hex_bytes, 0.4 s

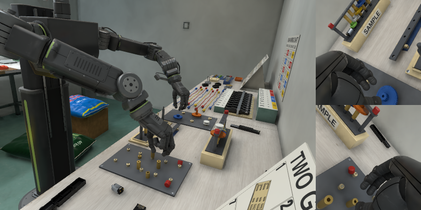R 22 313 513, 0 100 0, 97 0 -22, 18, tips 12 24 104, 20 55 105, 5 55 105, -8 34 55, -18 33 50. L 114 314 895, 0 100 0, -64 0 77, 17, tips 12 -25 105, 20 -54 105, 5 -54 105, -8 -34 55, -18 -33 50. Base. Camera 377, 2 33 95, 100 -6 0

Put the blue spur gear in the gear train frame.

80180680A800800800C658008008008008008008008008008008008008008008007F77FF814800800800C90800800800800800800800800800800800800800800800800800800
